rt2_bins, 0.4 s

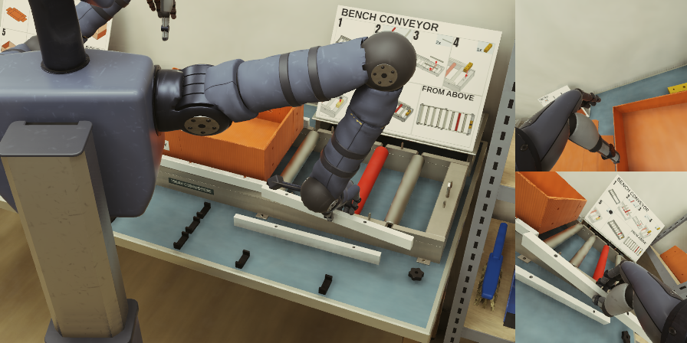R 168 -477 127, 19 -8 -98, 91 -37 20, 7, tips 17 35 124, 22 58 125, 5 57 125, -12 57 121, -27 53 109. L 586 -85 374, 0 0 -100, -100 0 0, 96, tips 15 12 123, 21 -106 124, 4 -106 125, -13 -107 122, -28 -104 102. Base. Camera -959 -361 1132, 78 3 -62, 3 -100 -2

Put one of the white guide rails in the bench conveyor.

0 175 105 138 128 128 128 255 127 128 129 128 128 128 128 128 128 128 128 128 128 128 128 128 128 128 128 128 128 0 128 128 128 128 128 128 128 128 128 128 128 128 128 128 128 128 128 128
